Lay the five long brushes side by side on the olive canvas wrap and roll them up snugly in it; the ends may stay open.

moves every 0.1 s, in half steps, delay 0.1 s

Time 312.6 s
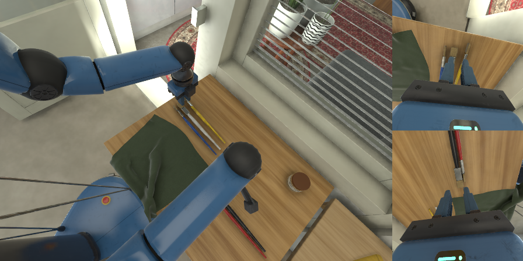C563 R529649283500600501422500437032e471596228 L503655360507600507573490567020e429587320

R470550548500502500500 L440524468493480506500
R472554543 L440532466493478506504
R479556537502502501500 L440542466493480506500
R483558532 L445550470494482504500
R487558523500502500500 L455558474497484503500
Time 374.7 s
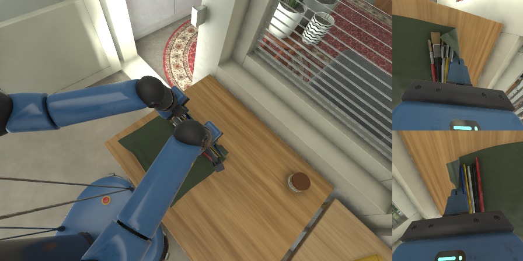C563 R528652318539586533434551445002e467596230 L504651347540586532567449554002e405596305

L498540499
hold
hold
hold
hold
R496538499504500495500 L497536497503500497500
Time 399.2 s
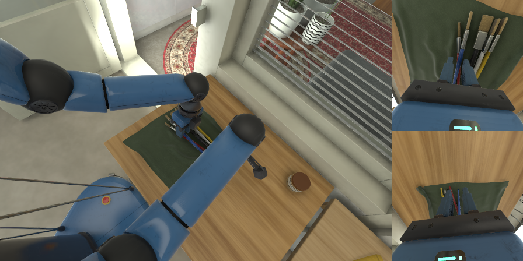C563 R534649297499600500438500422025e480592239 L503661329490599490571514569023e435585313

L497550501
L498546499500500500500
hold
hold
L500540500500500500480
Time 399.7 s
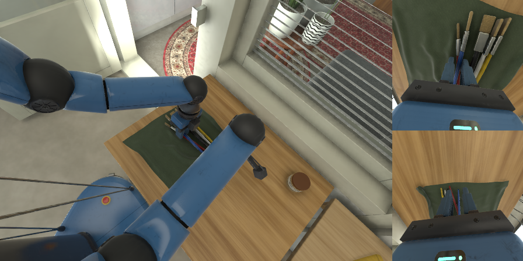C563 R534649297499600500438500422025e480592239 L502663329490599490571514569019e436585314

hold
hold
hold
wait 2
L500534500
L499528502
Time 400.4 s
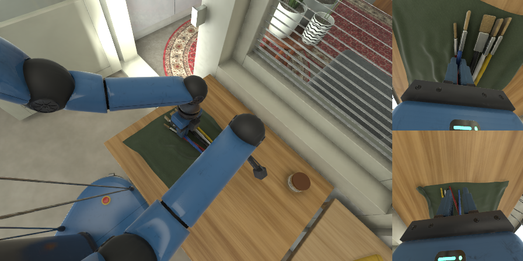C563 R534649297499600500438500422025e480592239 L503663329490599490571514569010e436585314

L497522503
L492520503
L487518506501500498500
R497538501 L481518510
R493538508 L475520514503500497500
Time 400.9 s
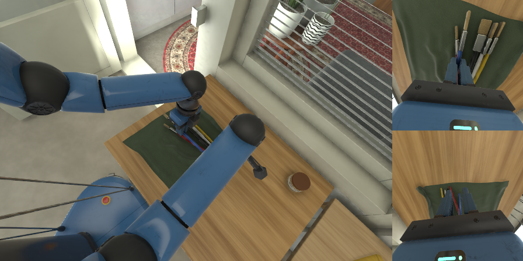C563 R534649297499600500438500422025e480592239 L501659330491599490572513569010e432587313

R485538516 L470522516503500497500
R478538524500498500500 L463526518503500497500
R472540528500496500500 L460530521504500495500
R469542535 L457534522506500496500
R465544540500496500500 L457534522506500496500
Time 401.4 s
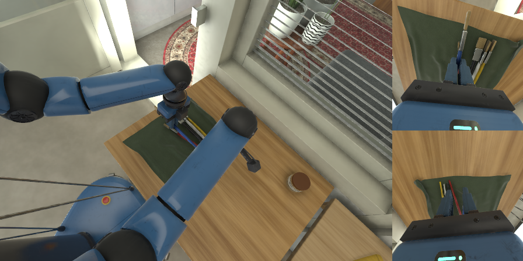C563 R530648302499600500439500421025e479592241 L492654335495600493572509569010e421592311

R460546540 L457536522504500495500
R458548541500496500500 L458538520503500497500
R456550541 L460540519503500497500
R457552539502498501500 L464542516503500497500
R460556536501498503500 L469542514503500497500
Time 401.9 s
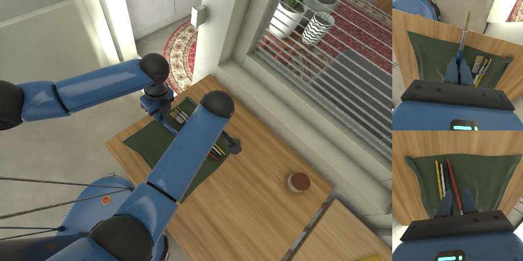C563 R519650313500600500441500419025e477591246 L481654341499600497572503569010e409595309

R465558534499498502500 L479540511503500497500
R470558531500498500500 L490540505503500499500
R475558525
R482558519
R484558513500498500503
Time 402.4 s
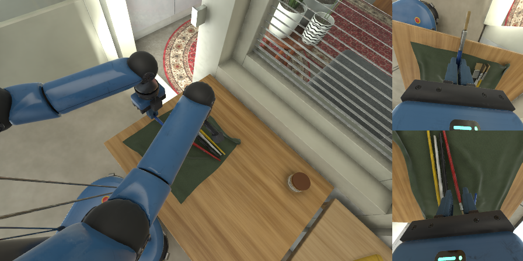C563 R510656322499600500443499418025e476589252 L476654343500600500572500569010e404596307

R488556508
R494552504
R497546503502500501496
hold
hold
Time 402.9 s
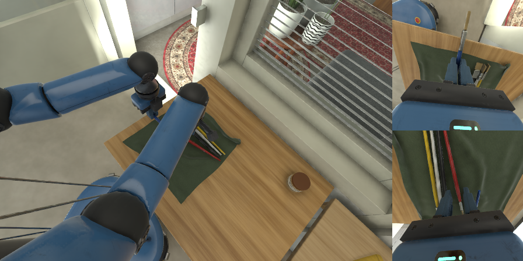C563 R507659325499600500443499418028e475588254 L476654343500600500572500569010e404596307

hold
hold
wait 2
R500546500 L496540499
R502552501500500500503 L493540497
R502556501 L490540494
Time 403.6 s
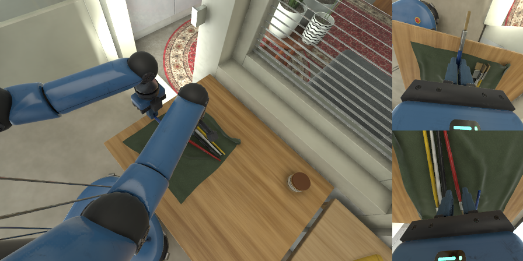C563 R507660325499600500443499418024e476588254 L476654343500600500572500569010e404596307

R500560500500500500497 L488540493
R500562500 L490538494
R500562500500500500496 L491538494
R502558501
R501552503
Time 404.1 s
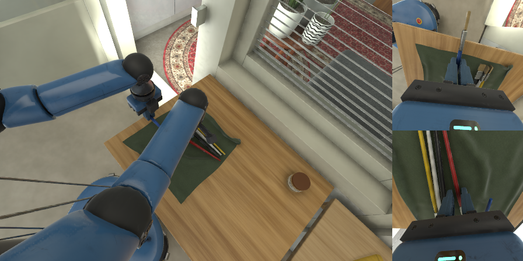C563 R507666325499600500444499417020e477587256 L473654341500600500572500569010e401597305

R499546502
hold
hold
R501540498501500498480
hold
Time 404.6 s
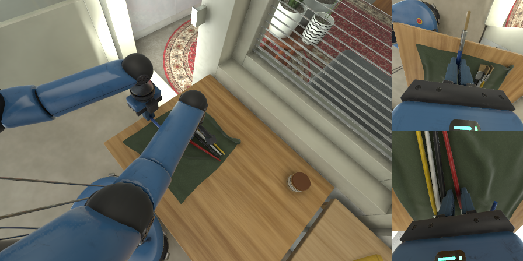C563 R507667325499600500443499418020e477586257 L473654341500600500572500569010e401597305

hold
hold
hold
hold
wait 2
R499530502
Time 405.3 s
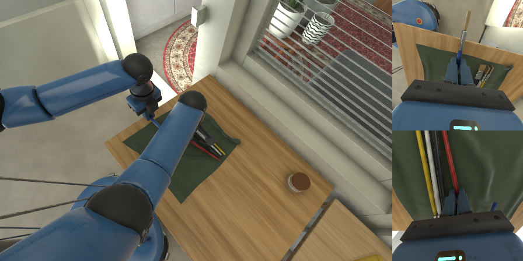C563 R508667325499600500443500418010e477586257 L473654341500600500572500569010e401597305

R499522502
R501516503500502500500
R504516506499506502500
R506516511499508502500
R511518515500510500500
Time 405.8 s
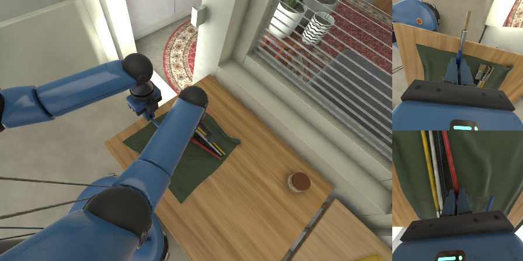C563 R508663326499600500442499419010e477587256 L473654341500600500572500569010e401597305

R512524518500514500500
R513530520500514500500
R513536522500512500500
R513540520500512500500
R510542517500510500500
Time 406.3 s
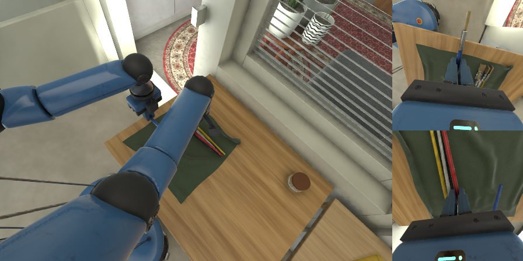C563 R511659331499600500433499426010e479583262 L473654341500600500572500569010e401597305

R506546513501508498500
R503548508
R504546506500502500500
hold
hold
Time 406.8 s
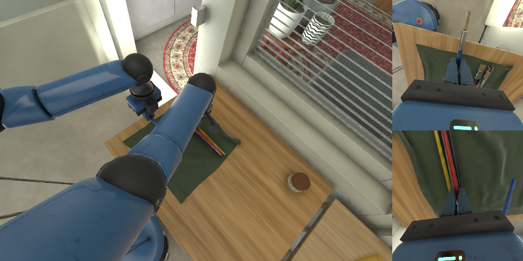C563 R513661334499600500428499430010e482579267 L473654341500600500572500569010e401597305

R500540500
hold
hold
R498542499
R496546499
R496550499
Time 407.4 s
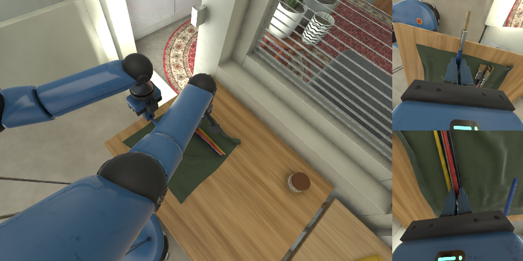C563 R513662334499600500428499430010e482579267 L473654341500600500572500569010e401597305

R498548499
R500546500
R500544500
hold
hold
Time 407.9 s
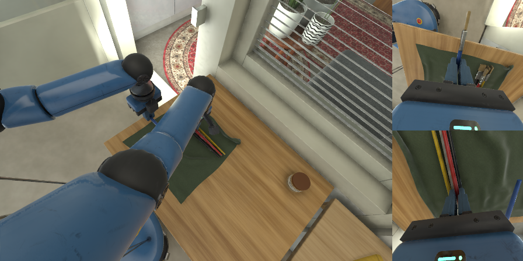C563 R513664334499600500428499430010e482578268 L473654341500600500572500569010e401597305

hold
R499542497
R499542497500500500515
R498542499500500500506
hold
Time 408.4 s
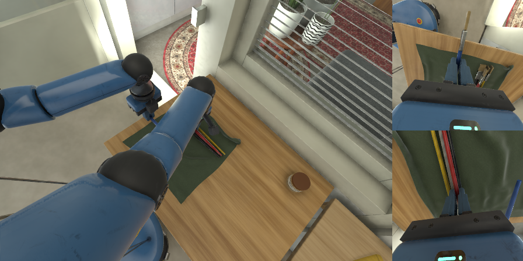C563 R512664334499600500428499430010e482578268 L473654341500600500572500569010e401597305

hold
hold
hold
hold
hold
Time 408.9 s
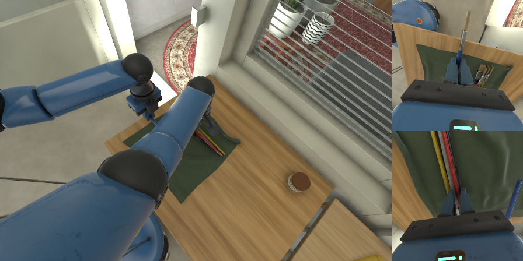C563 R512664334499600500428499430016e482578268 L473654341500600500572500569010e401597305

hold
hold
R500540500500500500504
hold
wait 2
R501538498500500500497
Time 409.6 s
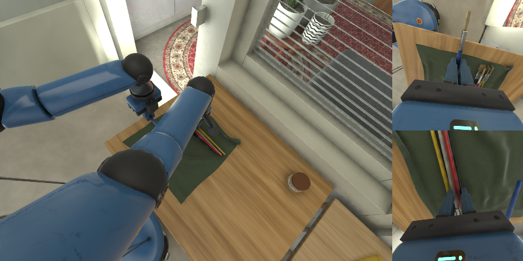C563 R512664334499600500428499430020e482578268 L473654341500600500572500569010e401597305

hold
R500540500
hold
hold
hold
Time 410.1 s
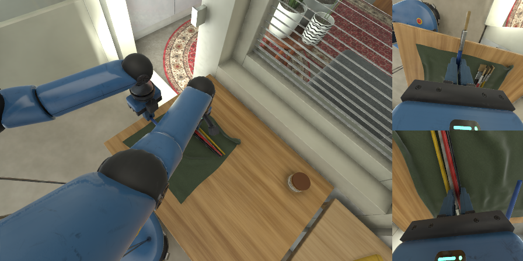C563 R513664334499600500428499430017e482578268 L473654341500600500572500569010e401597305

R501530498
R501518498
R504512495
R507512492500500500504
R512512485
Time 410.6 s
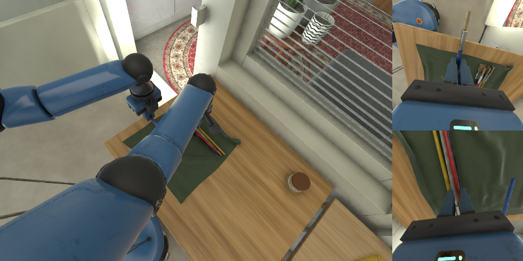C563 R513660333499600500428499430017e481580265 L473654341500600500572500569010e401597305

R519512484501502498500
R526516478
R532518474503500499500
R537524467503500497500
R540526464504500495500
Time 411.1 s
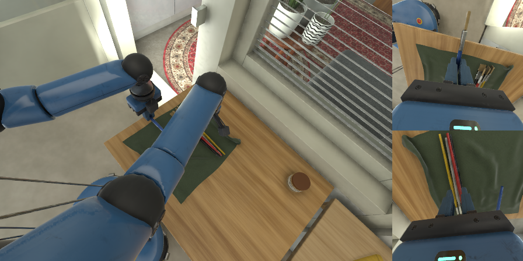C563 R519653328500600501428501431021e481584259 L473654341500600500572500569010e401597305

R541530462504500495500
R542534463505500493504
R539538466505500493500
R535540471507500494500
R531540476507500494500
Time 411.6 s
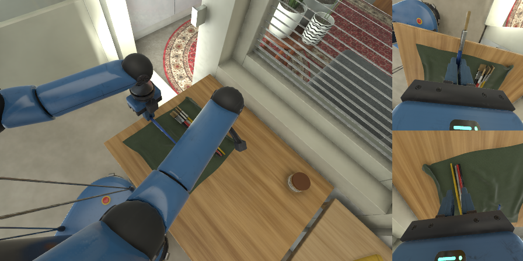C563 R530651318505600506428508431024e482588250 L473654341500600500572500569010e401597305

R524542482505500493500
R513540490
R503540497
hold
R500540500500500500503
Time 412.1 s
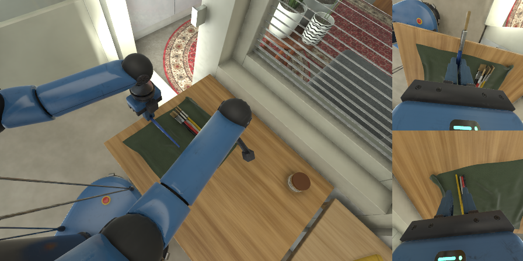C563 R535651314509599510428513431025e481590246 L473654341500600500572500569010e401597305

hold
hold
R500540500500500500495
hold
hold
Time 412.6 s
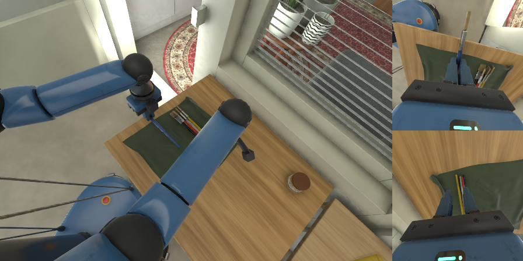C563 R535651314509599510428513431028e481590246 L473654341500600500572500569010e401597305

R500538500500500500505 L511538500501500498500
L524536499503500497500
L534536496503500497500
L540536496504500495500
L549534496505500493500
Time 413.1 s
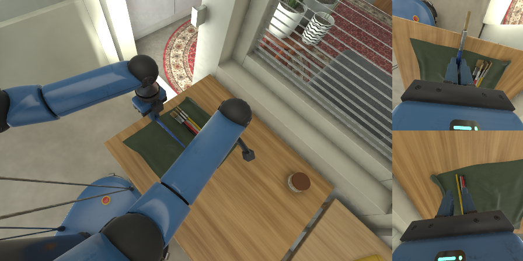C563 R535651314509599510428513431023e481590246 L478653341502600502572497569010e404596306

L553536495507500494500
L557536497507500492500
L562538496508500490500
L560538496508500490500
L558540495507500492500
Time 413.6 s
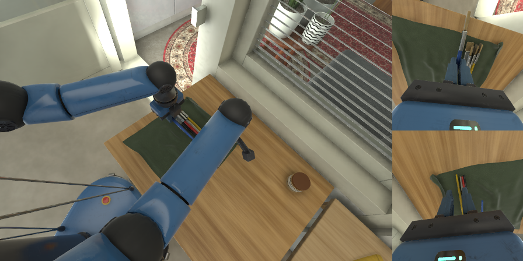C563 R535651314509599510428513431023e481590246 L494653339509599508572487569010e412595308

L555542498507500492500
L552544499507500492500
L543546500507500492500
L537546498505502493500
R498540499 L529548496504500495500
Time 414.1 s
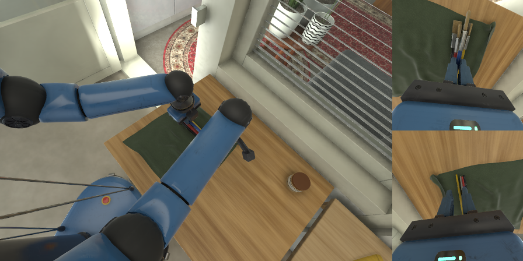C563 R535651314509599510428513431023e481590246 L508654339516598515571478567010e421592309

L524548499504500495500
L518548498
L512548498501500498500
L509548499501500498500
L504546500
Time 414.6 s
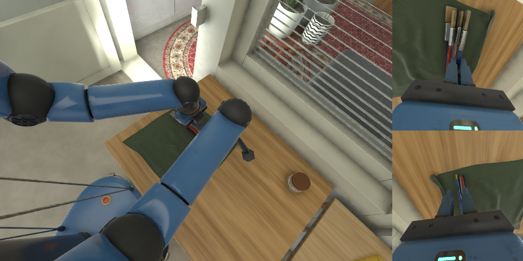C563 R535651314509599510428513431023e481590246 L513657338519597517570475567010e426590309

hold
hold
hold
L498544499503500497500
L497550501506502496500
L497550501504502495500
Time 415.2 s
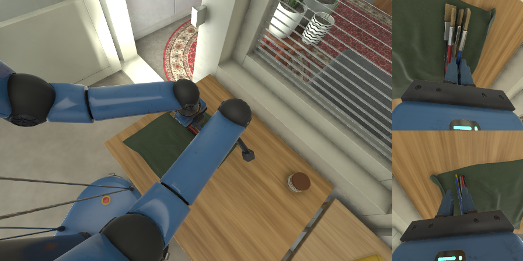C563 R535651314509599510428513431023e481590246 L513658338520596519570472566010e426590309

L498548499
L500546500
L500546500
hold
hold
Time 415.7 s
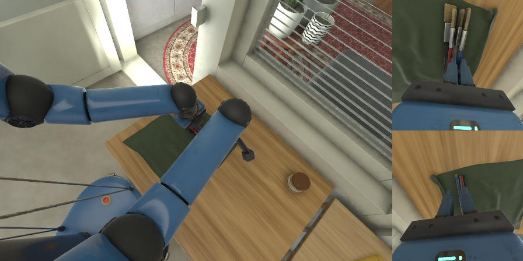C563 R535651314509599510428513431023e481590246 L513660338522595520570470565010e425590309

hold
L500542500499500502514
L500540500499500502506
hold
L500540500500500500507
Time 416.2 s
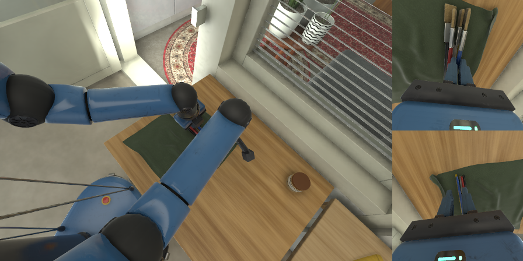C563 R535651314509599510428513431023e481590246 L513660338521596520570471565010e425590309

hold
hold
hold
hold
hold
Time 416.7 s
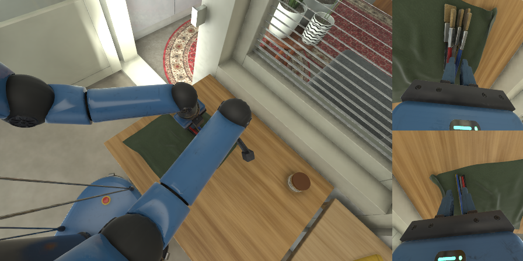C563 R535651314509599510428513431023e481590246 L513659338521596520570471565016e425590309

hold
L498534499
L496526499
L496518500
L494516504500500500505
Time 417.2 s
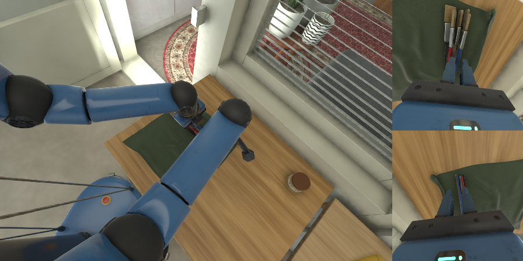C563 R535651314509599510428513431023e481590246 L513657338521596520570471565017e425591308

L493516508
L493518512501500498504
L496524520
L497528525500500500504
L498530527
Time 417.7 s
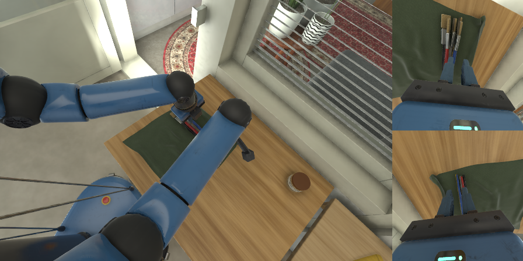C563 R535651314509599510428513431023e481590246 L511652342522595520570470565021e422592309

L497534529
L497540529501498498500
L498542527
L499544523503500499500
L499544519
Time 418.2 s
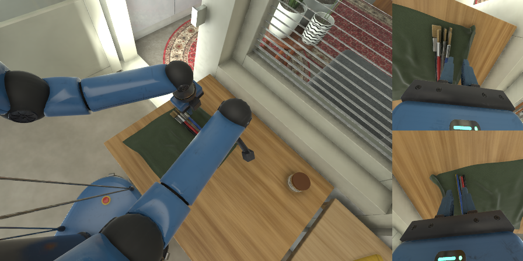C563 R535651314509599510428513431023e481590246 L511651350523595520569469566022e423591311

L498544510
hold
hold
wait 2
R503540510501502498504 L505540504499500502505
R508540518503502497500 L512542509497502501504
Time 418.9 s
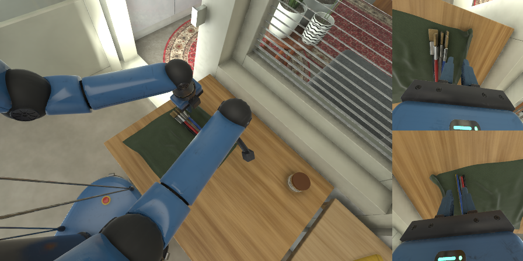C563 R535651314509599510428513431023e481590246 L511652352523595521569469565022e423591312

R511542526504502495500 L518544514497502501500
R513546533504504495500 L519546516497500503505
R514550536504504495500 L519550518497500503500
R514552536504504495500 L519554516497502503500
R513554533504504495500 L518554514499502504500
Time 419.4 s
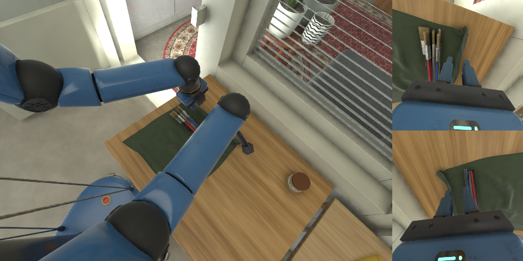C563 R538653322513598512427518434027e484587251 L515654355521596518570472565026e430587316

R514554531504504495500 L515554512499500504500
R511558528503504497500 L509554510497500503500
R508558524503502497500 L506552507
R505556519503502497500 L503546503500500500504
R503552514
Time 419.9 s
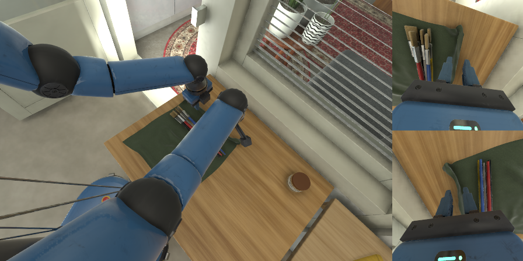C563 R542658330517597515426523437027e488582259 L519658358518597516572476565027e438582320

L498538499500500500497
R500540500 L498540499
hold
L500540500500500500507
hold
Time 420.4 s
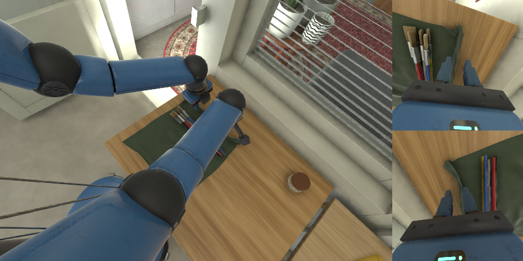C563 R542660332518597516425524438027e489580261 L519658359518597516572476565031e438581320

hold
hold
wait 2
R498548499500498500496 L501548498500500500495
R498556499500498500495 L499556497500500500494
R498562499500498500500 L498560499
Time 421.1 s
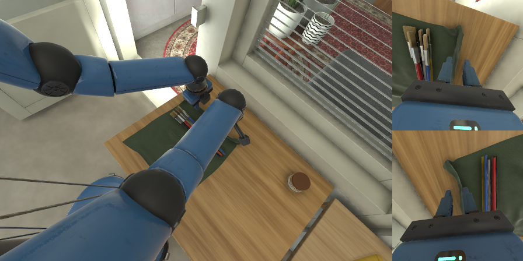C563 R542660332518597516426524437027e489580261 L519659359518597516572476565028e439581320

R499562502 L501562503500500500504
R500558500 L501558503
R500554500 L498554499
R499550497 L498550499
R498544499 L500546500
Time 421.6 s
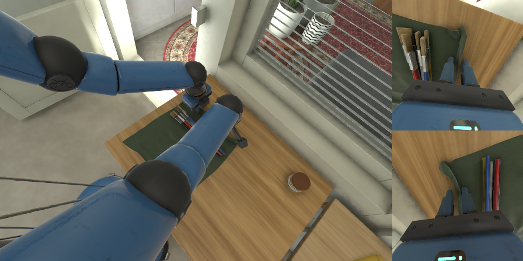C563 R542666332518597516426524437022e491578264 L519665359518597516572476565022e442579322

hold
hold
R500540500500500500492 L498540499500500500492
hold
hold
